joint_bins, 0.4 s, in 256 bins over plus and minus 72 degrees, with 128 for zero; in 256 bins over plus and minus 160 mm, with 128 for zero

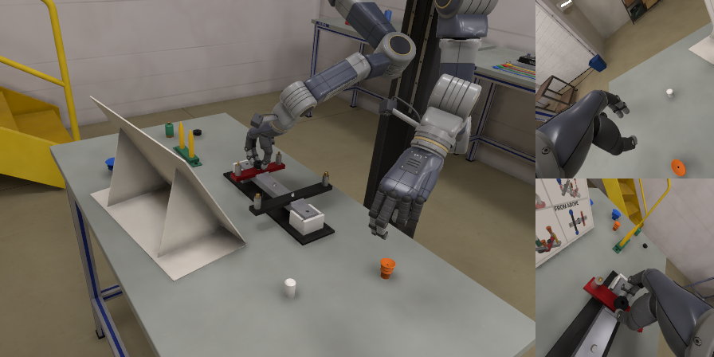R joints 90 -53 -78 79 -93 -74 97, 381 -82 83, 0 0 -100, 12 -99 0, 21, tips 14 28 124, 24 64 125, 6 62 125, -10 42 56, -22 41 51. L joints 70 12 -36 109 18 -82 -15, 421 398 195, 0 0 -100, -97 -24 0, 44, tips 15 -17 124, 23 -76 126, 6 -76 125, -10 -40 66, -21 -39 59. Torso joints 770. Base. Camera 962 792 635, -50 -71 -50, -83 55 5

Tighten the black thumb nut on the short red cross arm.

144 127 119 115 131 107 155 16 128 128 128 128 128 128 128 128 128 128 128 128 128 128 128 128 128 128 129 128 127 128 118 128 128 128 128 128 128 128 128 128 128 128 128 128 128 128 127 128 128 128
